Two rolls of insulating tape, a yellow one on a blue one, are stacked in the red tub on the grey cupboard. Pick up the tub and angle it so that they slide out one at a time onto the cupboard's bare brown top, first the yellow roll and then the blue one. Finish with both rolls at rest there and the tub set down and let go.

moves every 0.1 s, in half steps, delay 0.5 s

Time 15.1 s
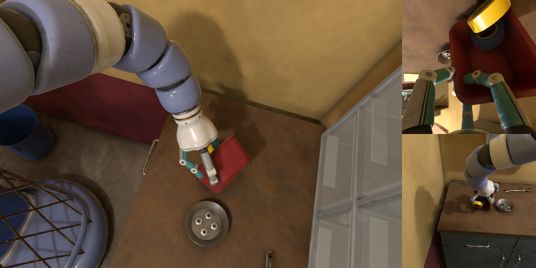C566 R517654294537576446588454495023t500471648i498498634m475509647e455557296

hold
R498498497
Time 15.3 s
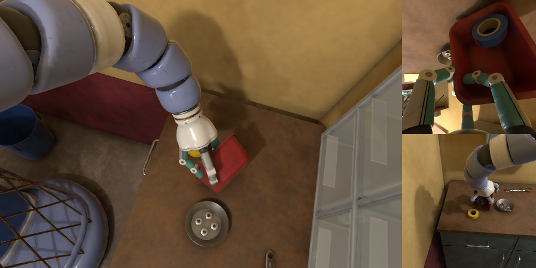C566 R517654294537576446588454495023t500471648i498498634m475509647e455557296

hold
hold
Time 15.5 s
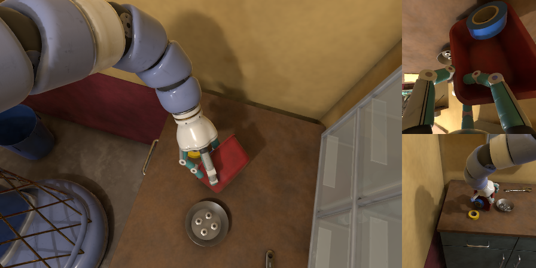C566 R517654293537576446588454495023t500471648i498498634m475509647e455557296

R514496500498500501500
R532496500500500503500
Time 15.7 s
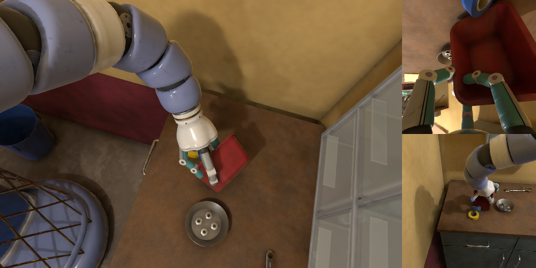C566 R517654293537576446588454495023t500472648i498498634m475509648e455557296

R552494498499502506500
R563494495501502509500
